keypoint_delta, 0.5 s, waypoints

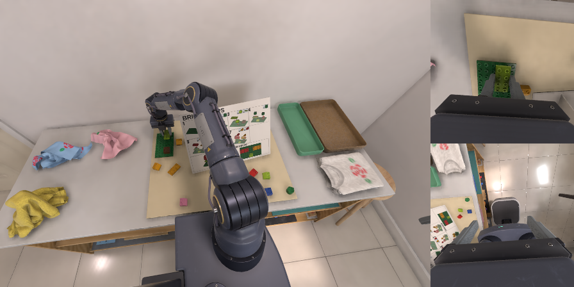R 397 347 14, 0 100 0, 14 0 -99, 110. L -267 783 615, 0 100 0, 99 0 12, 31. Base. Head 82 55. Camera 832, 0 82 57, 100 0 0

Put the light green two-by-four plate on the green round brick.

R499500500501499501501500501 L500513500471500495531500502 B500500500 E498499
